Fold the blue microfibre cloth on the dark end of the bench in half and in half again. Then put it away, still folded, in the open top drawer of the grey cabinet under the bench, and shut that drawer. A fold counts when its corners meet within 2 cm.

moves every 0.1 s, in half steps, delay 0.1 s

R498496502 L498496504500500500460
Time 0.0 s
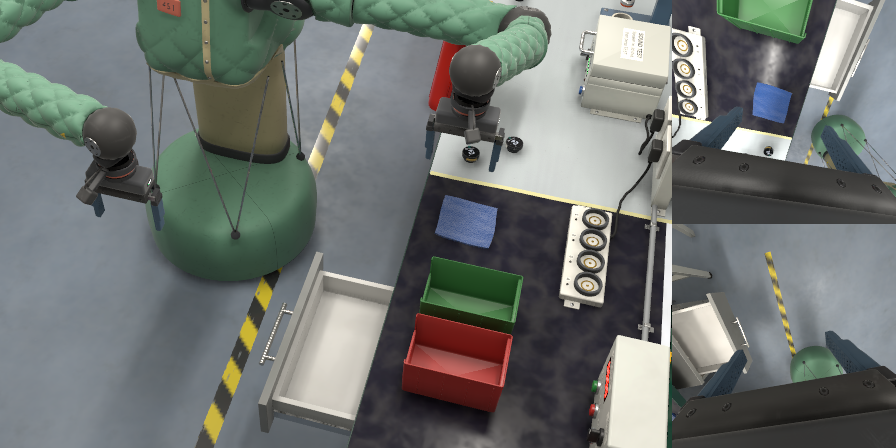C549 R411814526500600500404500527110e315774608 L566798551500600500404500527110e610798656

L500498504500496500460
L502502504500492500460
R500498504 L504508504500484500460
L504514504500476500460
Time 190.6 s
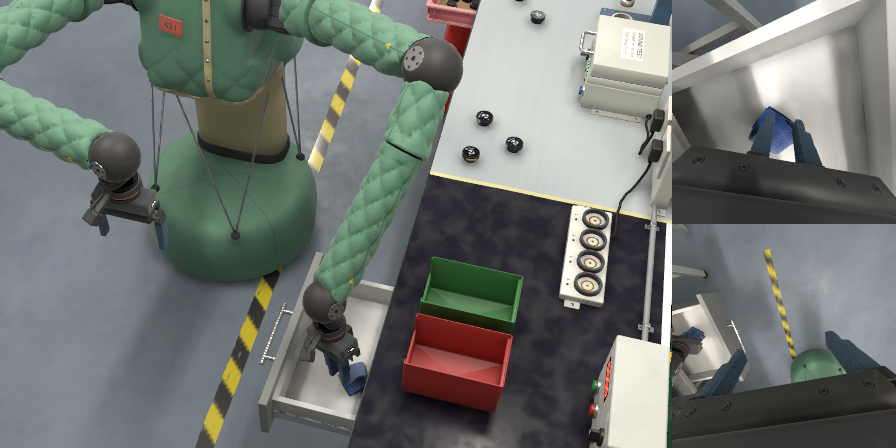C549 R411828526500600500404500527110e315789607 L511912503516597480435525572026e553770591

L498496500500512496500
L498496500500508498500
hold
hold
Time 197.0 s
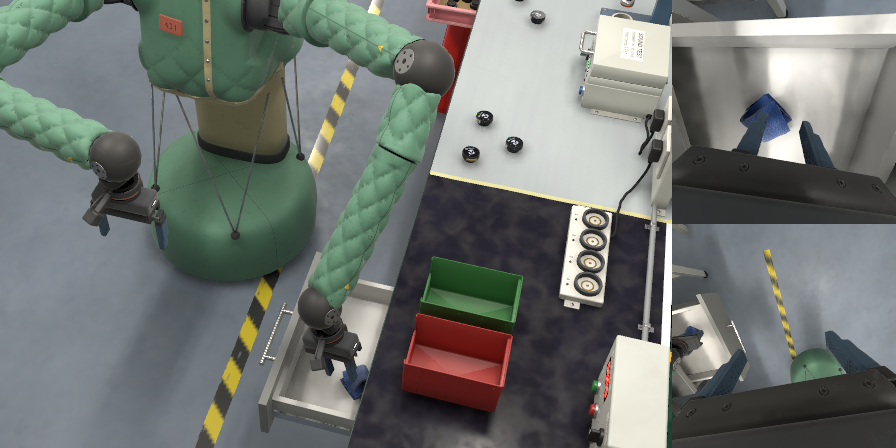C549 R411828526500600500404500527110e315789607 L512912503523597490410525537045e548770588

L498504506500478500500
L498512506500488500500
L498518502500494500500
L502520500
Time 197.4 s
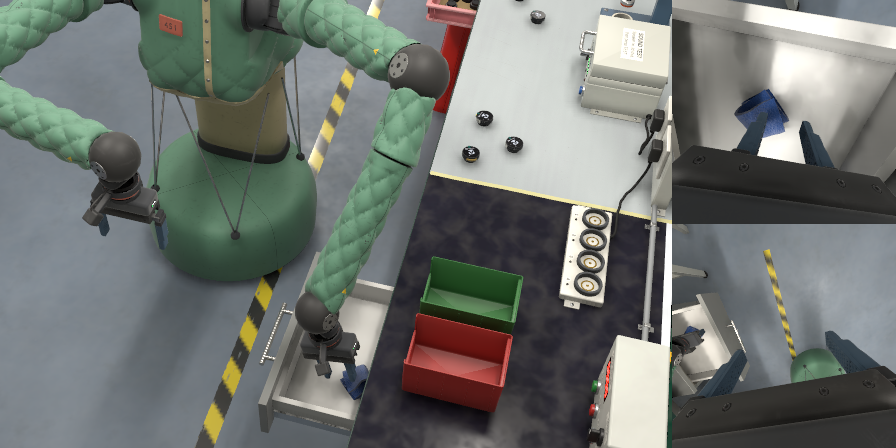C549 R411828526500600500404500527110e315789607 L512915504523597493407524527045e546772586

L506512498
L508500498
L508494498
L510494498
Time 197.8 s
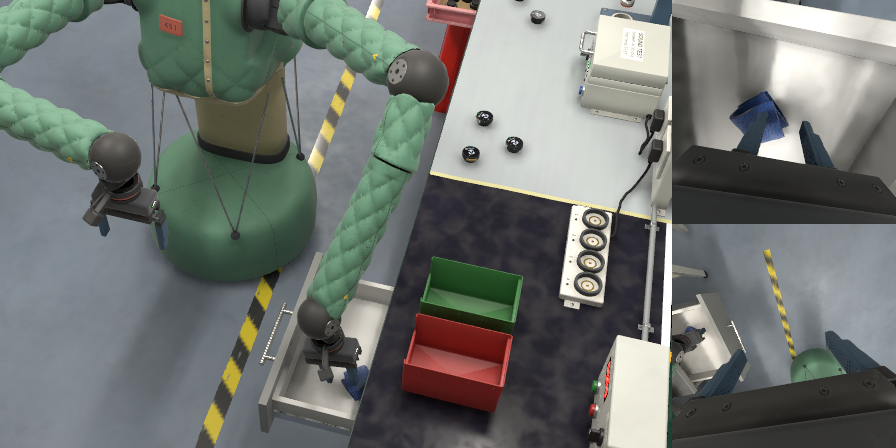C549 R411828526500600500404500527110e315789607 L513917503523597493407524527045e546773586

L510494496
L510494496
hold
hold
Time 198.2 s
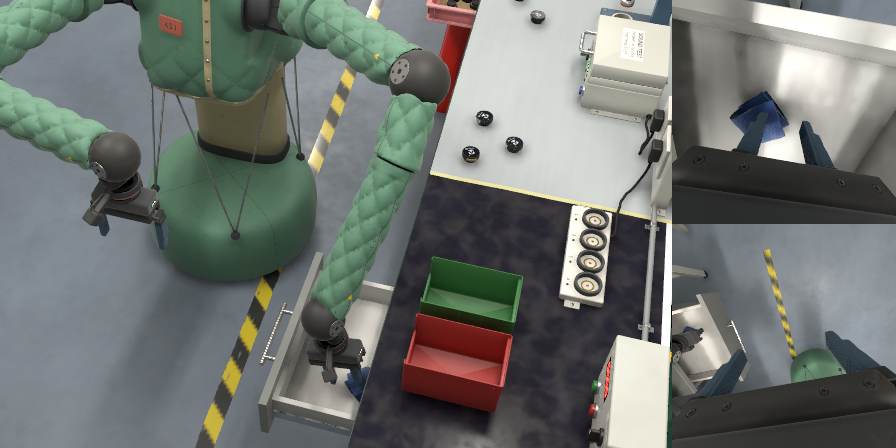C549 R411828526500600500404500527110e315789607 L515916502523597493407524527045e547774586

hold
L494482508
L486468514500500502500
L479454525502500510500
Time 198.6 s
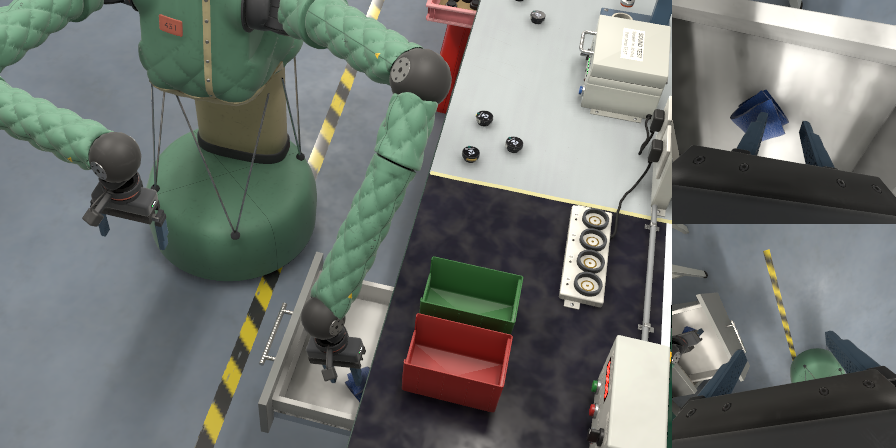C549 R411828526500600500404500527110e315789607 L514914503523597493407524527045e548771588

L479448537503500518500e537492527
L479438547505500522500e553492540
L476432553507500524500
L479438547507500522500
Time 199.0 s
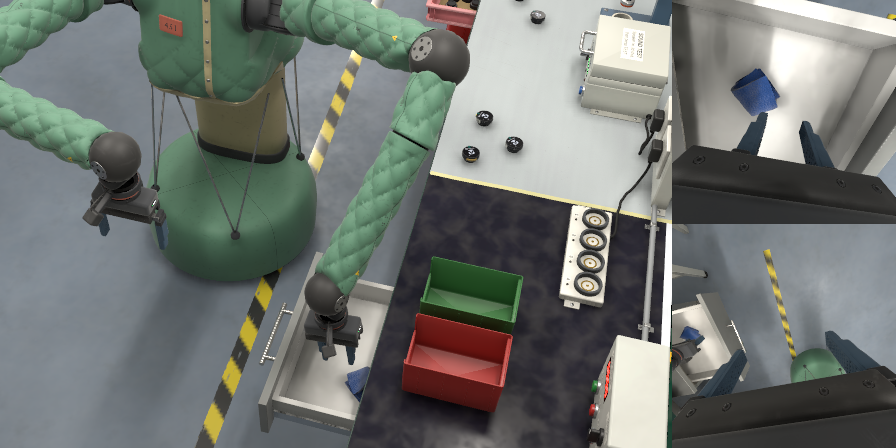C549 R411828526500600500404500527110e315789607 L509902513508600497404509527045e560767598

R500498502 L483452536506500516500
L489472520504500510500
R498498502
hold
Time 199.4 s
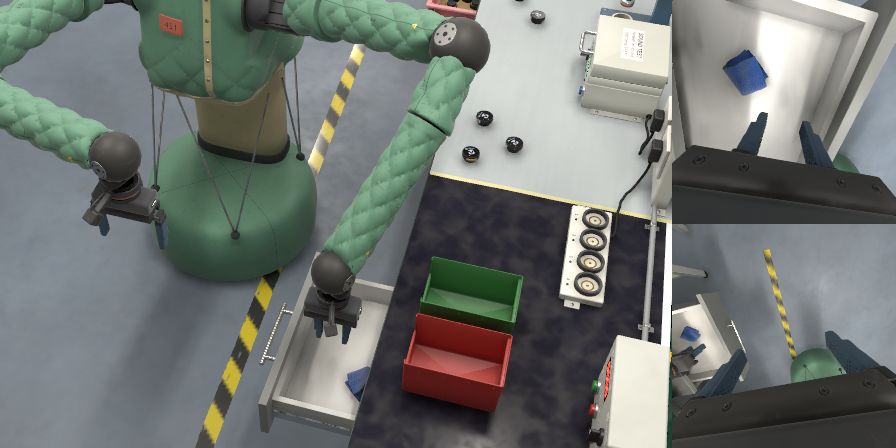C549 R411828526500600500404500527110e315789607 L507896517500600499404500527045e567767603

hold
L504502498498494496460
L510510492496484494460
R500496502 L516518484492476490460
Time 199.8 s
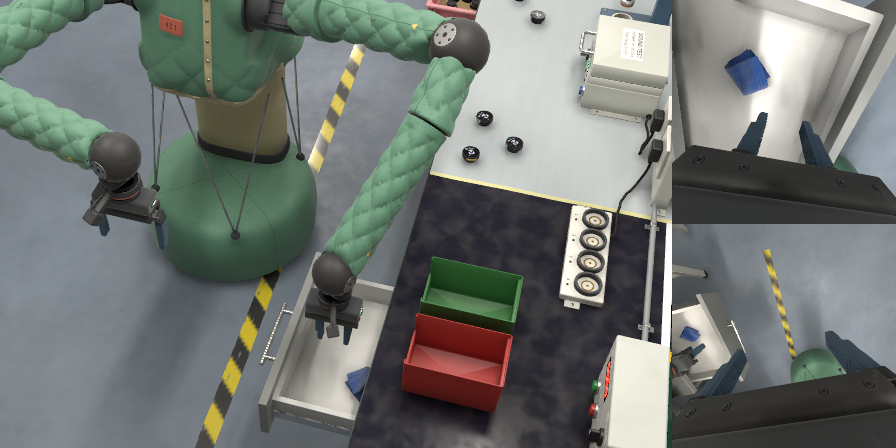C549 R411828526500600500404500527110e315789607 L508897516502600498403502522044e565767602

L521522481492470488460
L525524481492468486477
L527526481490466486500
L525524479488466484500
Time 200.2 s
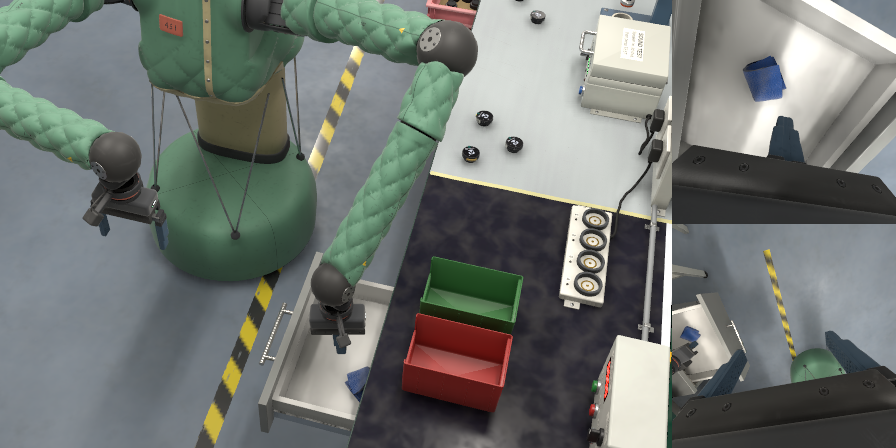C549 R411828526500600500404500527110e315789607 L513903512512599494401512499000e558765597

L525524479490466484500
L525524481490468486500
L523522483490468488500
L516518488492476490500
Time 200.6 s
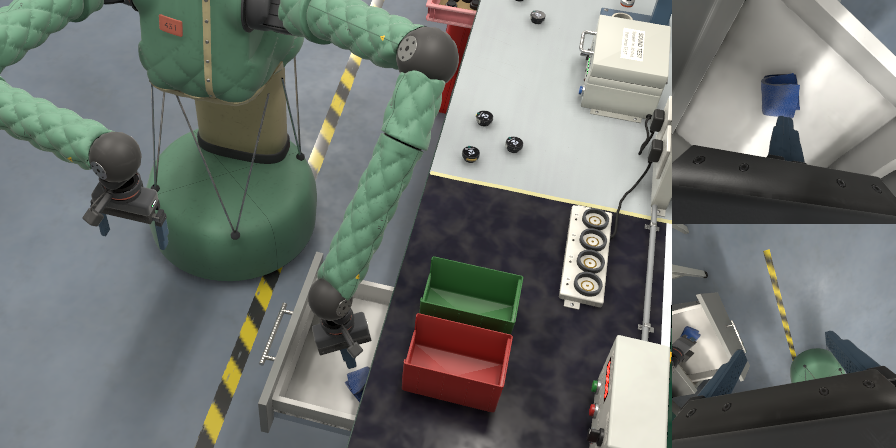C549 R411828526500600500404500527110e315789607 L518909507524597492406521474000e548765591

L510516494494482492500e479532473
L506516496e497542480
L506520498e504546484
L502522500500500500500e498542484
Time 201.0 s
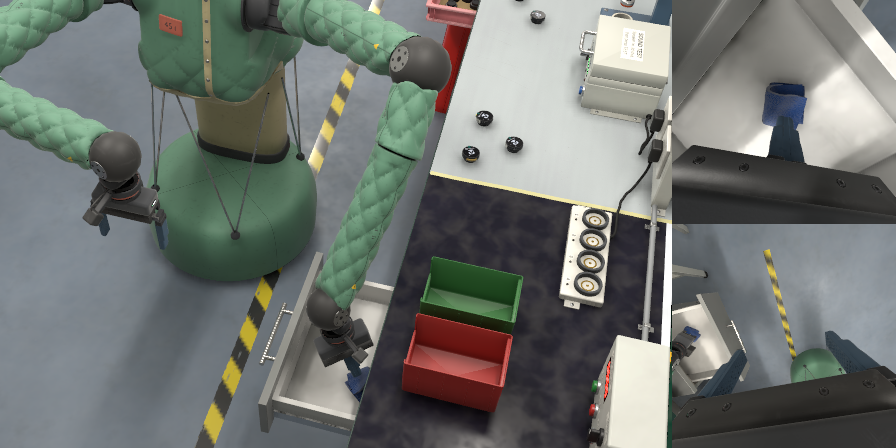C549 R411828526500600500404500527110e315789607 L520914506528596492409524466000e547769588

L498520502
L500510502
L500500502
hold
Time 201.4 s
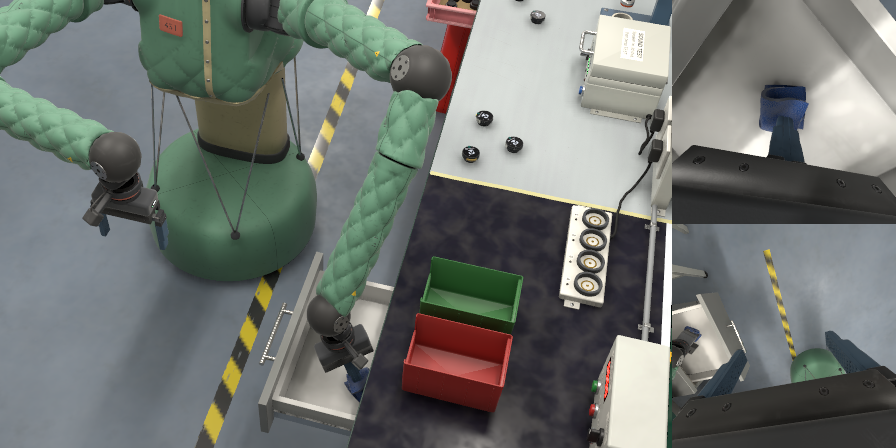C549 R411828526500600500404500527110e315789607 L520917506528596492409524466000e547772587

hold
R498498502 L496498504500496500500
L492498506500492502500
L486496508500486504500
L480496509498480506500
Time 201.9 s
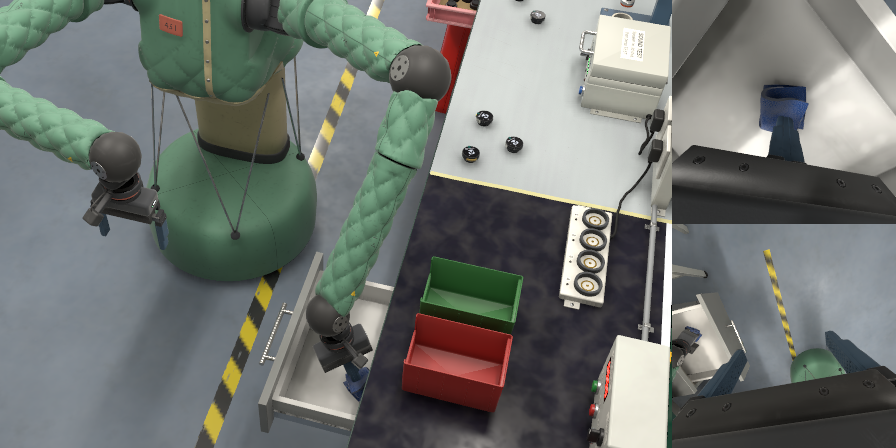C549 R411828526500600500404500527110e315789607 L519917506527596493410523462000e547772587

L474498513498472508500
L468498515498466510500
L466498515498464512500
L466498515498462512500
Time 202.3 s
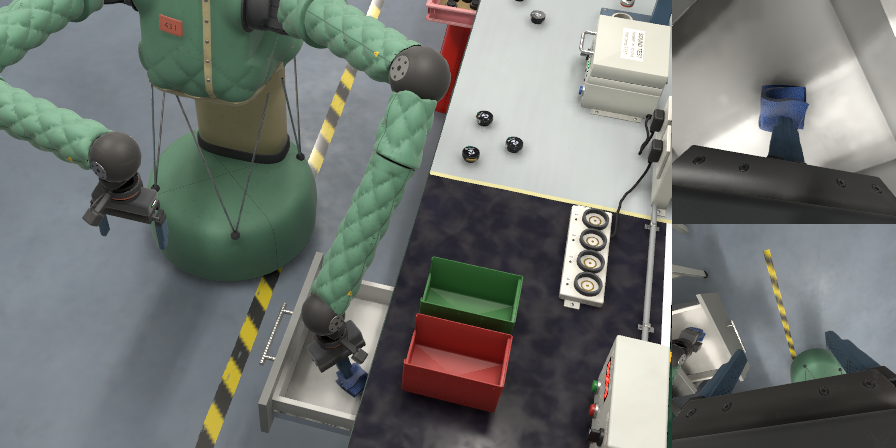C549 R411828526500600500404500527110e315789607 L513917508523597497419517444000e547772587

L465498517498462512500
L463498517498462512500
L464498515498464512500
L466498513498466510500
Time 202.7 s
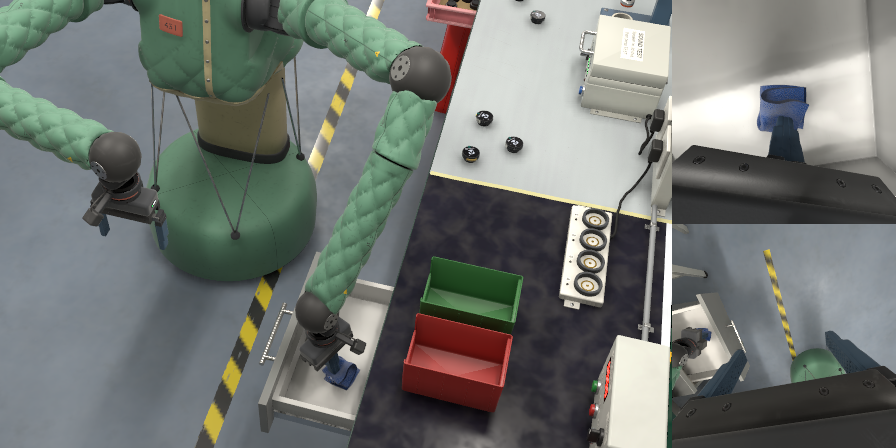C549 R411828526500600500404500527110e315789607 L506918512514599501437510423000e547772587

L472498511498468510500
L476498511498474508500
L484498510500482506500
L488498506500490504500
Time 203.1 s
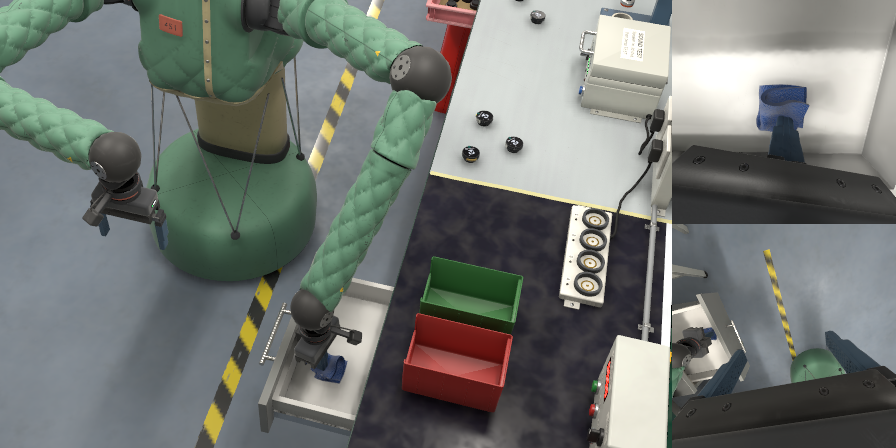C549 R411828526500600500404500527110e315789607 L500918514508600502454505411000e547772587

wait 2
L500496502500500500500
hold
L500496502
L500486504
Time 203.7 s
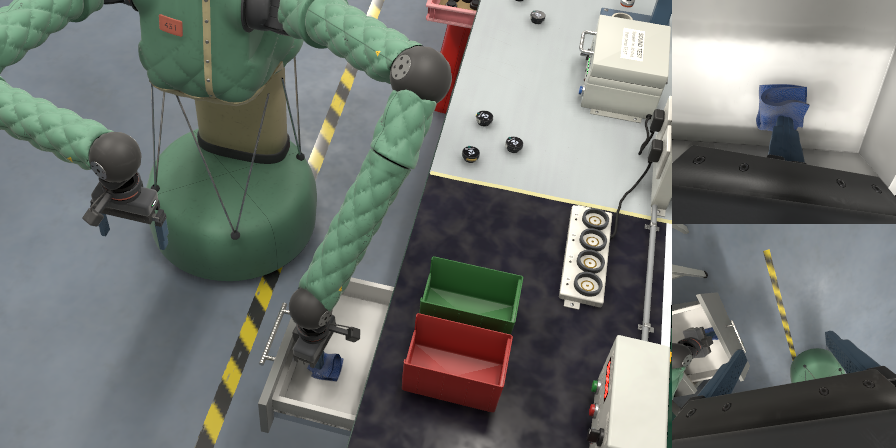C549 R411828526500600500404500527110e315789607 L499918514507600502457505410000e547772587

L502472504
L506458508
L508448510
L510446512e508480512
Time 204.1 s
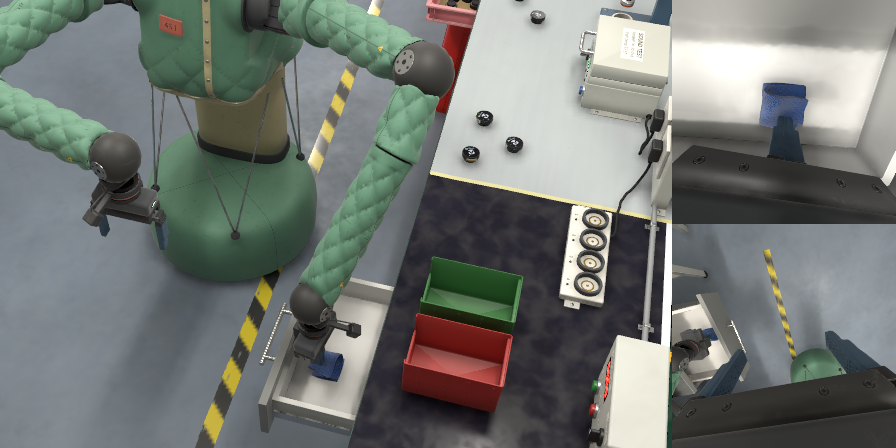C549 R411828526500600500404500527110e315789607 L500912515507600502457505410000e550768591

L510452512e506484510
L506470508
L502488504
hold
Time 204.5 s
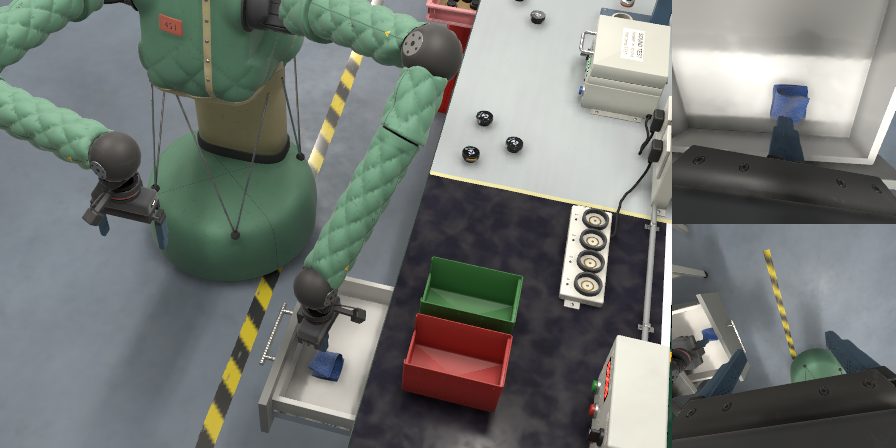C549 R411828526500600500404500527110e315789607 L502904517507600502457504410000e552764594

hold
L502496502494504500540
L506498500490510502540
L512498498484518502540
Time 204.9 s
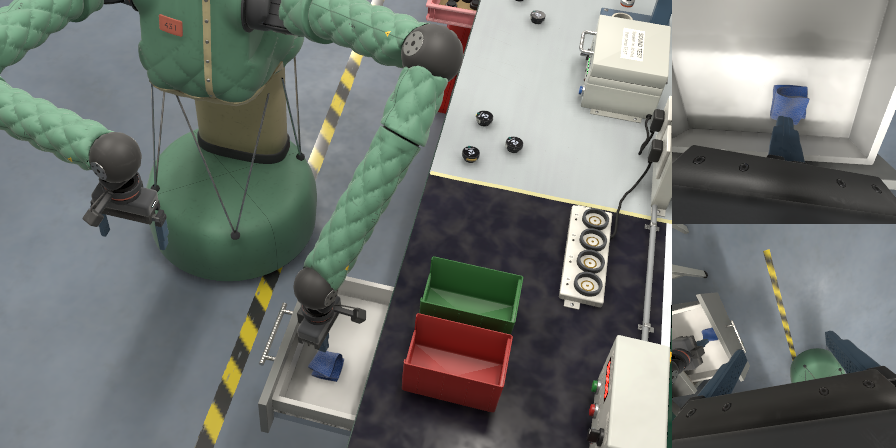C549 R411828526500600500404500527110e315789607 L502905516507600499455502411006e554763595

L516500496480522501540
L516500496478524503524
L516502496476526503500
L512502498478524503500
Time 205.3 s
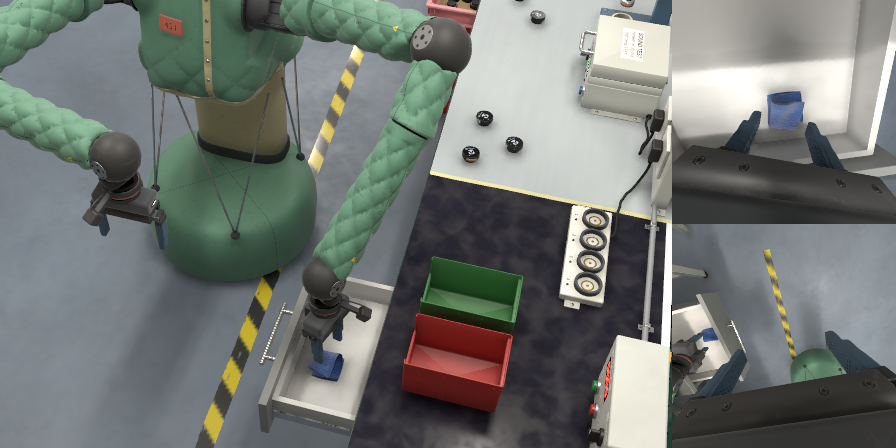C549 R411828526500600500404500527110e315789607 L506905515503599485441489420062e559763599

L508502500482520501500
L506510500488512502500
L506520502494506500500
L506528502
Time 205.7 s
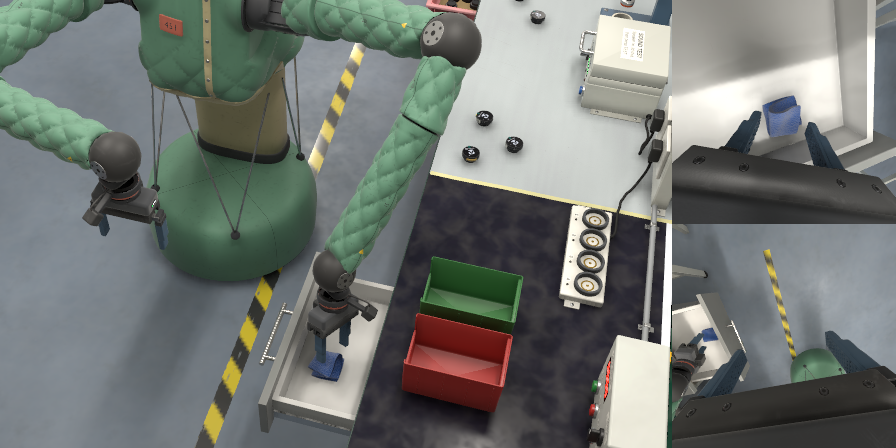C549 R411828526500600500404500527110e315789607 L507908515499596473432480429062e562764601

L502530500
L500528502
L498526504
L498514502
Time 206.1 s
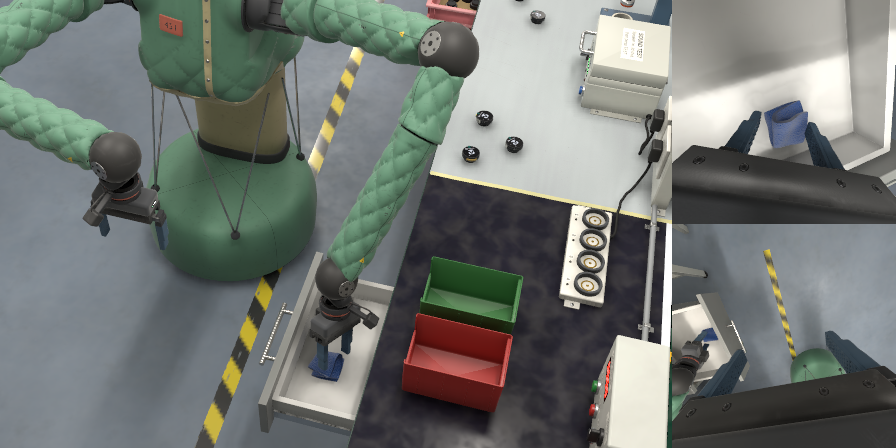C549 R411828526500600500404500527110e315789607 L508915515499596473432480430062e560767598

hold
hold
hold
hold
L500496502500500500497
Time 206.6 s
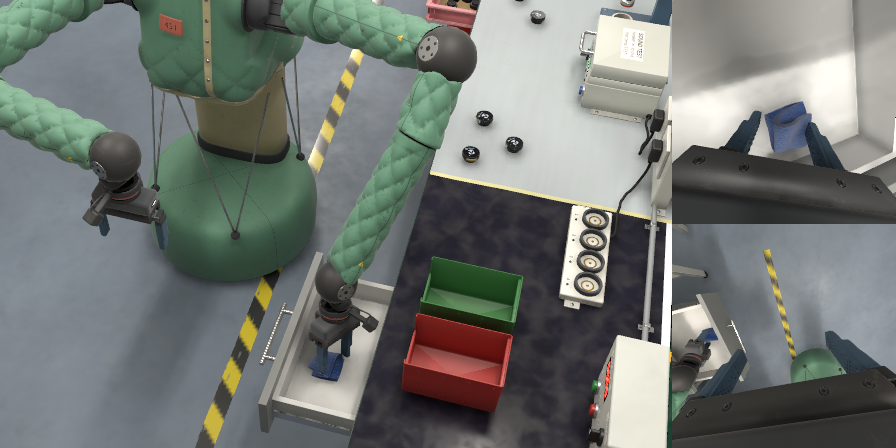C549 R411828526500600500404500527110e315789607 L508916515499596473432480430062e560768597

hold
hold
L500496504500500500497
hold
L498496502500500500497
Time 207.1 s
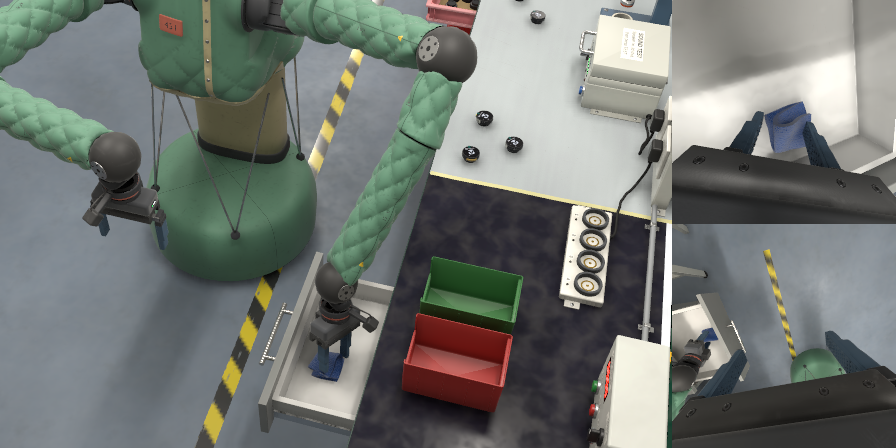C549 R411828526500600500404500527110e315789607 L508916515499596473432480430056e560768597

hold
L500496502498500500497
hold
L500496502500500500497
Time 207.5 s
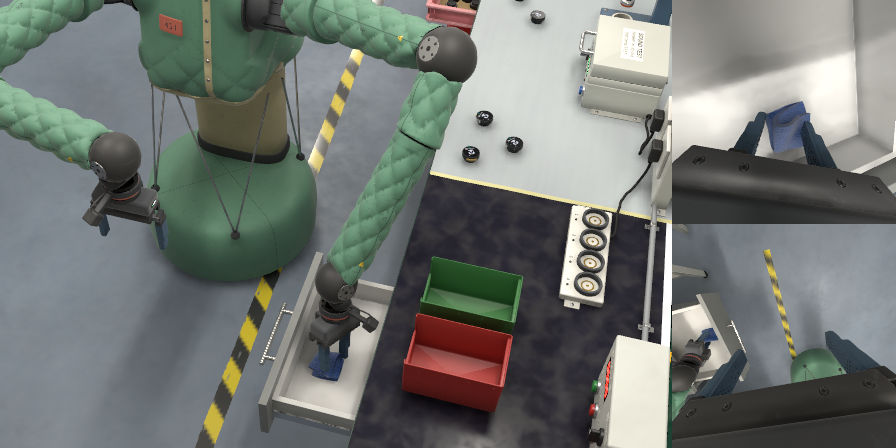C549 R411828526500600500404500527110e315789607 L508916515499596473432479430050e560768597

hold
L498496502500500500497
hold
L500496502500500500497
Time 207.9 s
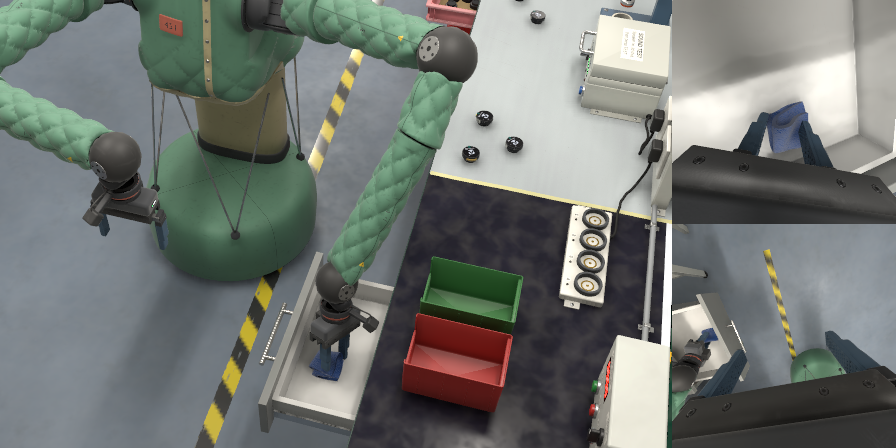C549 R411828526500600500404500527110e315789607 L508916515499596473432479430044e560768597

hold
hold
hold
hold
L498496504500500500497
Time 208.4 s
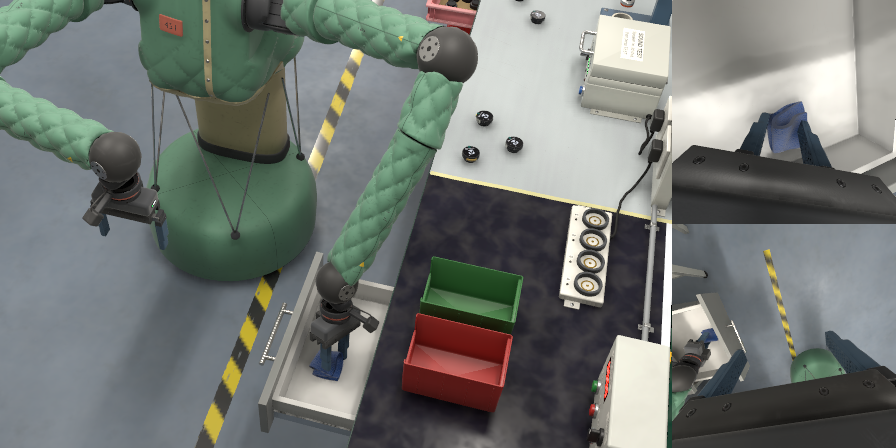C549 R411828526500600500404500527110e315789607 L508917515499596473432479430041e560768597

L498496504500500500496
hold
L500494502498500498497
hold
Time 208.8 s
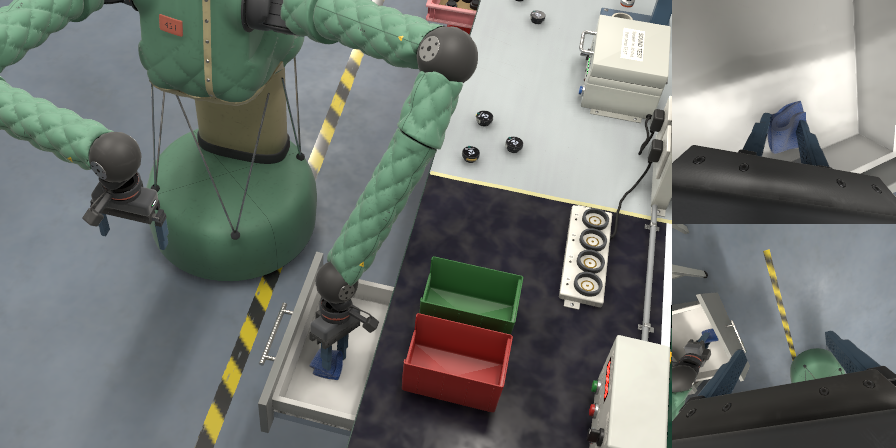C549 R411828526500600500404500527110e315789607 L508916515499596473432479430034e560768597

L500496502500500500497
hold
hold
hold
